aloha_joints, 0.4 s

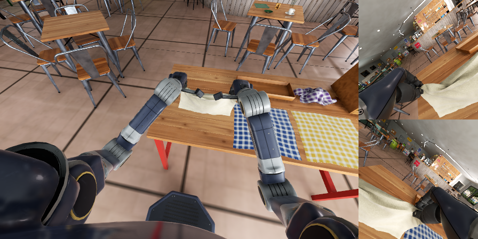R joints 22 34 -43 104 -2 -73 27, 597 -136 219, 40 0 -92, 92 0 40, 0, tips 16 41 125, 22 52 126, 4 49 126, -13 46 122, -28 49 110. L joints 20 37 -48 102 -3 -74 35, 597 98 219, 39 -1 -92, -92 0 -39, 0, tips 18 -49 124, 26 -59 128, 6 -43 122, -12 -47 122, -27 -49 110. Torso joints 590. Base. Head 12 54. Camera 105 14 661, 57 12 -81, 20 -98 0
[0.349, 0.654, -0.841, 1.776, -0.057, -1.299, 0.608, 0.00, 0.018, -0.049, 0.124, 0.026, -0.059, 0.128, 0.006, -0.043, 0.122, -0.012, -0.047, 0.122, -0.027, -0.049, 0.110, 0.391, 0.590, -0.743, 1.810, -0.026, -1.271, 0.468, 0.00, 0.016, 0.041, 0.125, 0.022, 0.052, 0.126, 0.004, 0.049, 0.126, -0.013, 0.046, 0.122, -0.028, 0.049, 0.110, 0.590, 0.000, 0.000, 0.000, 0.201, 0.949]

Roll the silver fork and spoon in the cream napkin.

[0.425, 0.505, -0.927, 1.931, -0.137, -1.346, 0.595, 0.00, 0.019, -0.078, 0.107, 0.018, -0.031, 0.116, 0.005, -0.039, 0.120, -0.012, -0.047, 0.122, -0.027, -0.049, 0.110, 0.449, 0.421, -0.786, 1.973, -0.092, -1.310, 0.430, 0.00, 0.020, 0.078, 0.106, 0.019, 0.031, 0.116, 0.005, 0.039, 0.120, -0.013, 0.047, 0.122, -0.028, 0.049, 0.110, 0.590, 0.000, 0.000, 0.000, 0.199, 0.949]
